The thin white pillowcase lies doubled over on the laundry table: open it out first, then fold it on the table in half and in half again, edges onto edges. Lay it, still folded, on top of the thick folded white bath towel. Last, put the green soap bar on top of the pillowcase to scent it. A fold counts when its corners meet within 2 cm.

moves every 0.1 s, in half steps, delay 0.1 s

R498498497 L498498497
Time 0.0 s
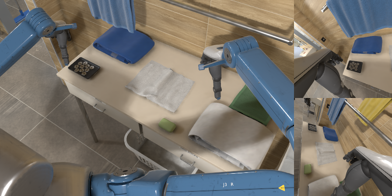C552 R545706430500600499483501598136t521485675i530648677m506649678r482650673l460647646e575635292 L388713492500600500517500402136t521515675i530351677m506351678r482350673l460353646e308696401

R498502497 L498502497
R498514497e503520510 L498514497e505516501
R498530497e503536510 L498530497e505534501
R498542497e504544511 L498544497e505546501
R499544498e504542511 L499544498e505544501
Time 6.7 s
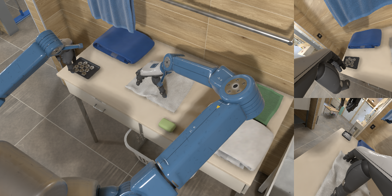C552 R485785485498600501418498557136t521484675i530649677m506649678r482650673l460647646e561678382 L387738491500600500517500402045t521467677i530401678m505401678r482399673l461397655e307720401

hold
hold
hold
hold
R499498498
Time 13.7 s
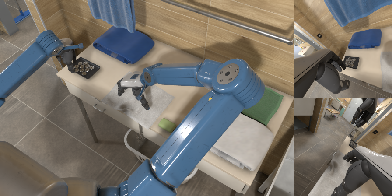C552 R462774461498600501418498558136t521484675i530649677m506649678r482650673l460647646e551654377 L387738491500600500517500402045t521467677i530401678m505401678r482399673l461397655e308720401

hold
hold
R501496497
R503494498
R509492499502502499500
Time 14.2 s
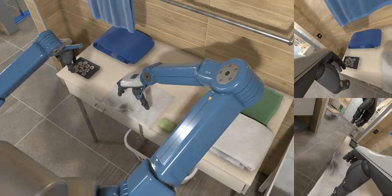C552 R462774461499600501418499558136t521484675i530649677m506649678r482650673l460647646e551654376 L387738491500600500517500402045t521467677i530401678m505401678r482399673l461397655e308720401

R515490502
R519486505502502499500
R525484506503502498500
R530482508502502496500
R535480507502504496500
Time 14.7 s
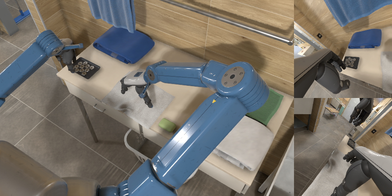C552 R468771463500600503419498559136t521484675i530649677m506649678r482650673l460647646e555654372 L387738492500600500517500402045t521467677i530401678m505401678r482399673l461397655e308720401

R538478510502504496500
R543476509502504496500
R547474509503506498500e515504479
R553474508505506497500
R555474507504506495500
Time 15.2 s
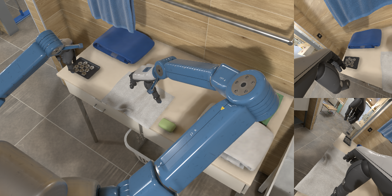C552 R481766466502600506422498563136t521484675i530649677m506649678r482650673l460647646e561655364 L387738492500600500517500402045t521467677i530401678m505401678r482399673l461397655e308721401

R558474507502506496500
R561474505502506496500
R563474504502506496500
R564474502502506496500
R563476500501506495500
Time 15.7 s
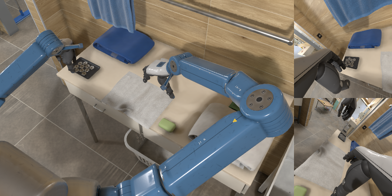C552 R498760468504600509426497567136t521484675i530649677m506649678r482650673l460647646e569661353 L387738492500600500517500402045t521467677i530401678m505401678r482399673l461397655e308721401

R563478497501506495500
R563480497501506497500
R562482495
R561486494499504498500
R560490492499506498500
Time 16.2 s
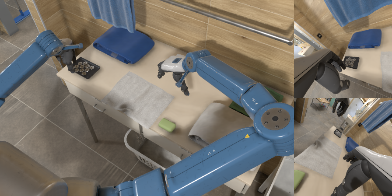C552 R515755468505599510429496570136t521484675i530649677m506649678r482650673l460647646e577669343 L387738491500600500517500402045t521467677i530401678m505401678r482399673l461397655e307721401

R555492491e519534482
R549494489499502498500e520542486
R547498488497504499500e518542487
R545500489e515542491
R540502490497500499500e514546496
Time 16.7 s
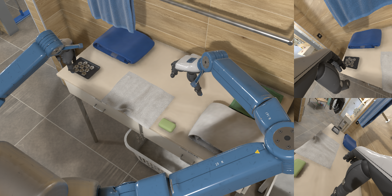C552 R529755466504599510431496573136t521484675i530649677m506649678r482650673l460647646e583680336 L387738491500600500517500402045t521467677i530401678m505401678r482399673l461397655e307721401

R534506491498500501500e513550499
R527508491497500502500e513554502
R523508491496498500500e510554506
R519510493497498499500e508554509
R515512494498496501500e507558512
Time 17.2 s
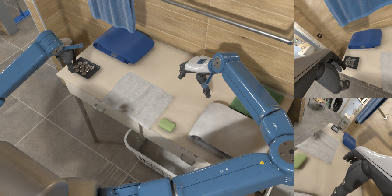C552 R537757465502600508431496572136t521484675i530649677m506649678r482650673l460647646e586692334 L387738491500600500517500402045t521467677i530401678m505401678r482399673l461397655e307721401

R509510495497496502500e506562515
R503510498496496500500e504568523
R502512499496494500500e503568524
R497512499497494502500e500560523
R494508501498494501500e500556523
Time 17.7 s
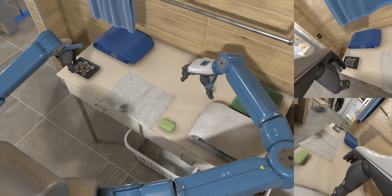C552 R539761465500600505428496569136t521484675i530649677m506649678r482650673l460647646e587703337 L387738492500600500517500402045t521467677i530401678m505401678r482399673l461397655e307721401

R492508502497494499500e496560528
R490504503498494501500
R489506502498494501500
R488504503497494499500
R489502504497494499500e493544532
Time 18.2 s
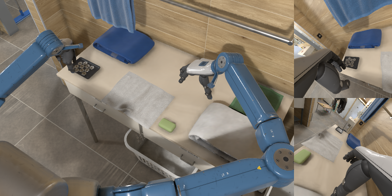C552 R537764467498600503424497565136t521484675i530649677m506649678r482650673l460647646e586713342 L387738492500600500517500402045t521467677i530401678m505401678r482399673l461397655e307721401

R489502504500494500500e491534528
R486498504500494500500e492528530
R485502502497494499500
R489496504
R490500503500496500500
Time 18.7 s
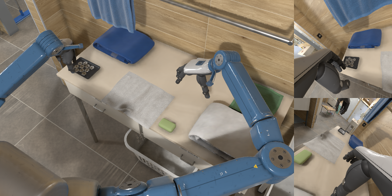C552 R533765469498600501420498560136t521484675i530649677m506649678r482650673l460647646e584718347 L387738491500600500517500402045t521467677i530401678m505401678r482399673l461397655e307721401

R492498502500496500500
R491498501500496500500
R493498500
R495498499
R496496498
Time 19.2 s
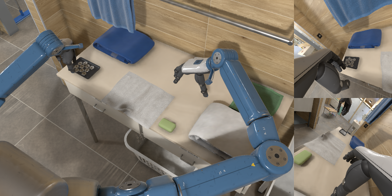C552 R532765470498600501419498558136t521484675i530649677m506649678r482650673l460647646e584720349 L387738492500600500517500402045t521467677i530401678m505401678r482399673l461397655e307721401

R496496498500498500500
hold
hold
hold
L522508498500506500500
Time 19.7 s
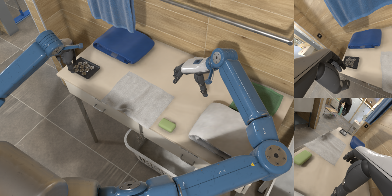C552 R531765470498600501418498557136t521484675i530649677m506649678r482650673l460647646e583721350 L387738492500600500517500402045t521467677i530401678m505401678r482399673l461397655e307721401

L549518501500512500500
L571528502500518500500
L583534502500522500500
L588538503500522500500e558514515
L591536504502522499500e559512514
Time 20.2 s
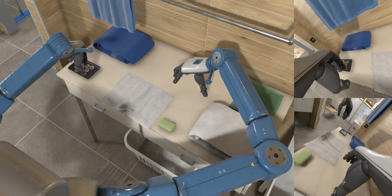C552 R532765470498600501418498557136t521484675i530649677m506649678r482650673l460647646e583721350 L404745493499600499503499400045t521467677i530401678m505401678r482399673l461397655e319724404

L592534501502524499500
L592536501501524497500
L593536503501522497500
L593536503503522498500e565510508
L593538503503524498500e556482508
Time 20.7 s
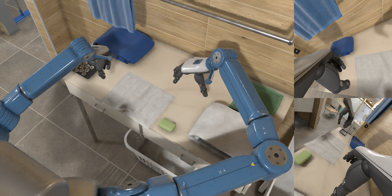C552 R531765470498600501418498557136t521484675i530649677m506649678r482650673l460647646e583721350 L430756494498600497481497402045t521467677i530401678m505401678r482399673l461397655e336727407

L591538504502524496500e552460509
Re496504509 L587538506502522496500e556450508
L587540506502522496500e562454503
L586542507502522496500e572466499
L582546509502522496500e584496496
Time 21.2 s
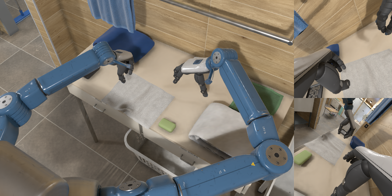C552 R532765470498600501418498557136t521484675i530649677m506649678r482650673l460647646e583720349 L455768496498600497459496409045t522466677i530401678m505401678r482399673l461397655e353714408

L574546511502520496500e585524491
L566542509502518496500
L552532506503514498500
L539524502505510497500
L519512500505506497500
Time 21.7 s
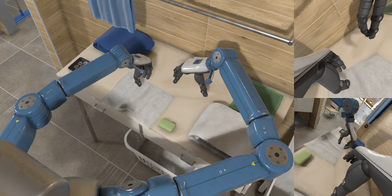C552 R531765470498600501418498557136t521484675i530649677m506649678r482650673l460647646e583720350 L473780499497600496444495417045t522466677i530401678m505401678r482399673l461397655e372719405

L503502498503502498500
L498496497
hold
L498500497
L498514492
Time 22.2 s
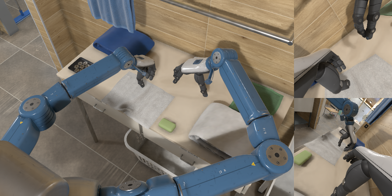C552 R531765470498600501418498557136t521484675i530649677m506649678r482650673l460647646e583720349 L475781500498600498442497418045t522466677i530401678m505401678r482399673l461397655e372720405

L498528489
L499528491
L499520494
L497508495
hold
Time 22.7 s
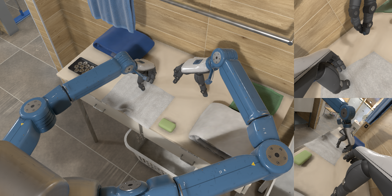C552 R531765470498600501418498557136t521484675i530649677m506649678r482650673l460647646e583720350 L475787499498600498442497418045t522466677i530401678m505401678r482399673l461397655e371724405

L498496497
hold
hold
L498498497
L498500497
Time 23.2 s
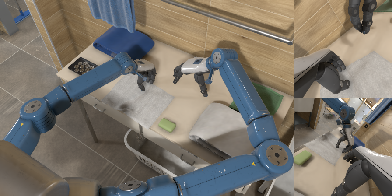C552 R531765470498600501418498557136t521484675i530649677m506649678r482650673l460647646e583720349 L475788499498600498442497418045t522466677i530401678m505401678r482399673l461397655e371724405

L498500497
L498496497
hold
Li500499500
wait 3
Lt500499500i500501500
Lt500495500i500505500m500504500r500504500l500504500
L497496495t500494500i500506500m500505500r500505500l500505500
L496494493t500495500i500506500r500505500l500505500
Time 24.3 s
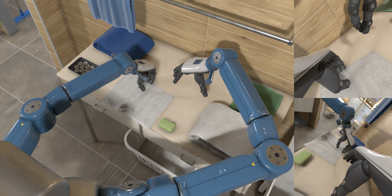C552 R531765470498600501418498557136t521484675i530649677m506649678r482650673l460647646e583720349 L475788498498600498442497418037t522463677i530404678m505404678r482402673l461400655e371724405

L494496490t500495500i500506500m500505500r500505500l500505500
L492496491t500496500i500506500m500505500r500505500l500505500
L492498491t500495500i500506500m500505500r500505500l500505500
L494496490t500496500i500506500m500505500r500505500l500505500
L494496490t499495500i500506500m500505500r500505500l500505500
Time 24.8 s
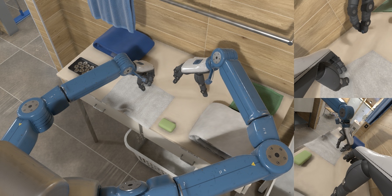C552 R531765470498600501418498557136t521484675i530649677m506649678r482650673l460647646e583720349 L474787497498600498442498418022t522456677i530413678m505411678r483410673l461408655e368724406

L494496490t499495500i500506500m500505500r500505500l500505500
L493498488t500495500i500507500m500505500r500505500l500505500
L491498489t500495500i500507500m500505500r500505500l500505500
L492496491t500495500i500507499m500505500r500505500l500505500
L494496490t500495500i500507499m500505500r500505500l500505500
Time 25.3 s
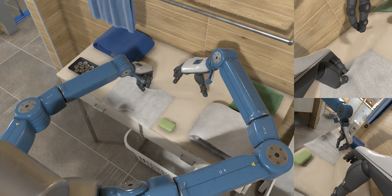C552 R531765470498600501418498557136t521484675i530649677m506649678r482650673l460647646e583720349 L473787495499600498442498418005t521448677i530424678m505419678r483418673l461416655e365725406

L494498490t500495500i500506500m500505500r500505500l500505500
Lt500495500i500505500m500505500r500505500l500505500
Lt500493499m500505500r500505500l500506500
Lt500492499m500505500r500505500l500506500
Lt500495499m500502500r500505500l500505500
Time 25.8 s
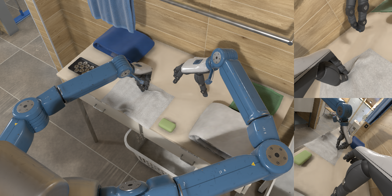C552 R531765470498600501418498557136t521484675i530649677m506649678r482650673l460647646e583720349 L472787494498600498442497418000t521446678i530427679m505427678r482426673l460424655e363725406

Lt501491497i500506498m500501499r500504500
Lt501486496i499508498m500502499
Lt502483495i499509497
hold
L498496497
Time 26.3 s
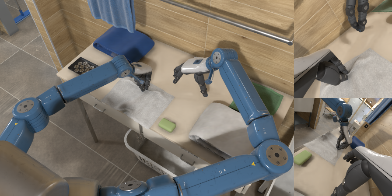C552 R531765470498600501418498557136t521484675i530649677m506649678r482650673l460647646e583720349 L472788494498600498442497418000t521444678i530427679m505429678r482430673l460427655e363725406

L498494497
hold
hold
hold
L495480491503500498500
L490460487504500495500
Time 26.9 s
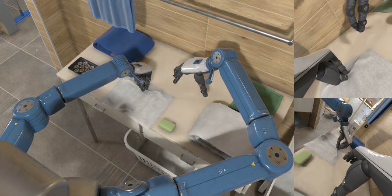C552 R531765470498600501418498557136t521484675i530649677m506649678r482650673l460647646e583720349 L472787494499600498442498418000t521444678i530427679m505429678r482430673l460427655e362724407

L487440482506500494500
L484430477507500496500e468470505
L482428469507500496500e464464505
L478430464506500494500e455458503
Re496508509 L473434458504500495500e450446502
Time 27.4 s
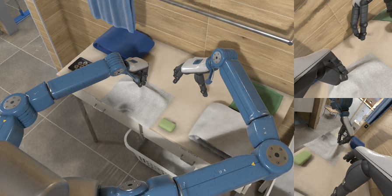C552 R531765470498600501418498557136t521484675i530649677m506649678r482650673l460647646e583720349 L469770488503600506443507418000t521444678i530427679m505429678r482430673l460427655e348715408

R495498499 L468438454504500495500e448452499
R475500508 L466444451504502495500e450472497
R451502523e479542547 L465448449504502495500e449480496
R432506534 L463452445504500495500
R420512538 L460460440504500495500
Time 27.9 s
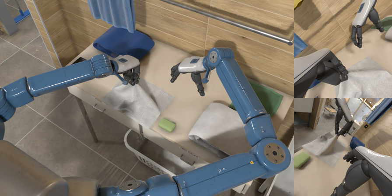C552 R524766474498600501418498557136t521484675i530649677m506649678r482650673l460647646e580726357 L460755476509599513443515419000t521444678i530427679m505429678r482430673l460427655e330706407

R417506540 L459462439504500495500
R414508540 L457470435505500497500
R416510539 L457478432505502497500
R416514539 L458486434505502497500
R418520538 L463492443502502496500e458520488
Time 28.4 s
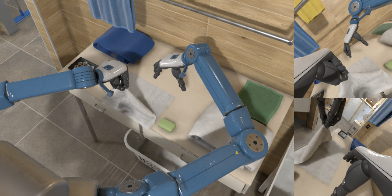C552 R502769485498600500418498557136t521484675i530649677m506649678r482650673l460647646e569737375 L449747460514597520444524421000t521444678i530427679m505429678r482430673l460427655e312705402

R421530535 L473494455501500497500e472520491
R426536532 L485498474
R433540528
R445532521 L501496497
R459522513
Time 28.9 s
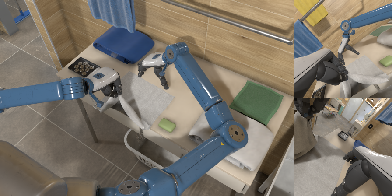C552 R482779495499600500418499557136t521484675i530649677m506649678r482650673l460647646e557745387 L444746453516596522445527421000t521444678i530427679m505429678r482430673l460427655e307708401

R480510505
hold
hold
hold
hold
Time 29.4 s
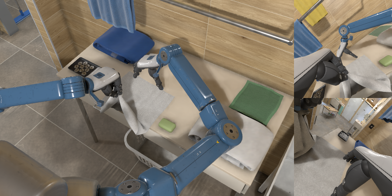C552 R478781497498600501418498557136t521484675i530649677m506649678r482650673l460647646e556746387 L445746452515596521445526421000t521444678i530427679m505429678r482430673l460427655e307707401

hold
R496496498
hold
hold
hold
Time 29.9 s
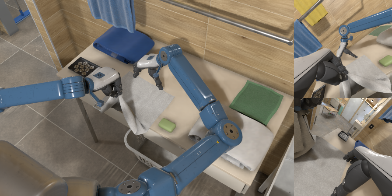C552 R478781497498600501418498557136t521484675i530649677m506649678r482650673l460647646e556746387 L445746452515597521445526421000t521444678i530427679m505429678r482430673l460427655e307707401

hold
hold
hold
hold
hold
hold
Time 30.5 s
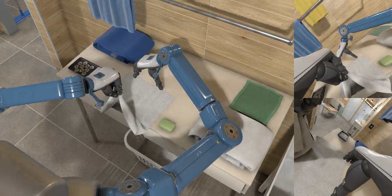C552 R478781497498600501418498557136t521484675i530649677m506649678r482650673l460647646e556746387 L445746452515597521445526421000t521444678i530427679m505429678r482430673l460427655e307707401

hold
R492506491500512500500
R486514485500524500500
R484520481500528500500
R484520481501526502500e512502486
R490522487500516500500
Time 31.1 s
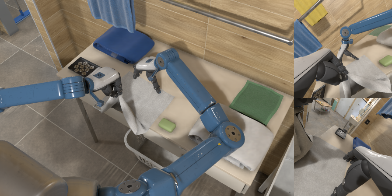C552 R476785494498600501429498571136t521484675i530649677m506649678r482650673l460647646e559747383 L445746452515597521445526421000t521444678i530427679m505429678r482430673l460427655e307707401

R496522493
R498514497
hold
hold
hold
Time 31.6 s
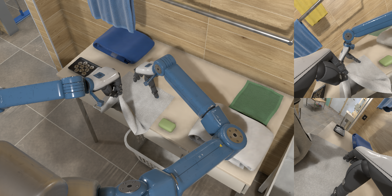C552 R475789493499600501432498574136t521484675i530649677m506649678r482650673l460647646e560747383 L445746452515597521445526421000t521444678i530427679m505429678r482430673l460427655e307707401

hold
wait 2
R499498498
R499502498
R498502497
R498502497
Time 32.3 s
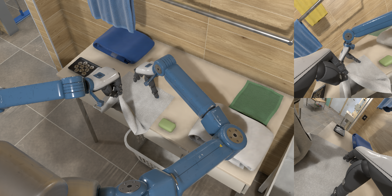C552 R475790493499600501432498574136t521484675i530649677m506649678r482650673l460647646e560748383 L445746452515597521445526421000t521444678i530427679m505429678r482430673l460427655e307707401

R499502498
R499502498
hold
R498502497
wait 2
R499502498m499500500
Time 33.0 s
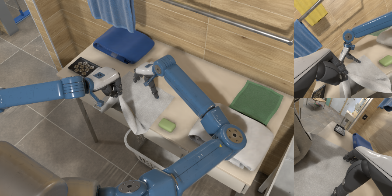C552 R475790493499600501432499574136t521484675i530649677m506649678r482650673l460647646e559748383 L445746452515597521445526421000t521444678i530427679m505429678r482430673l460427655e307708401

R499504498 L498498497
L490506487502500499500
L482516474
Rt500501500 L471528459503500498500
L464536447505500497500
L460550440505502497500
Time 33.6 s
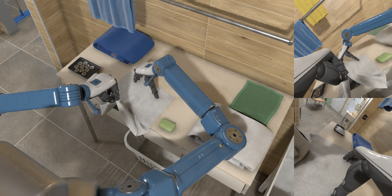C552 R475790493499600501432499574136t521484675i530649677m505649678r482650673l460647646e559748383 L439752444517596524445529422000t521444678i530427679m505429678r482430673l460427655e300713398

L461558442503502498500e453546477
Rt501501501 L467568448503500498500e463552478
Rm501500500 L471576455503500498500e465560477
L475582462503500498500e471568475
Rt500501500 L478584467502500496500e476574472
